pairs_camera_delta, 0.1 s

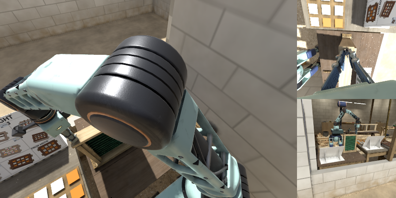R -319 157 549, -2 60 80, -78 -51 36, 14. Base. Camera 948, 1 -61 -79

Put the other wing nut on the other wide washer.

position x=+1 y=+2 z=+1 rotation rx=-0.3 ry=+0.6 rz=+0.1 grip=+15 | base forward=+0 left=+0 turn_left=+0.0
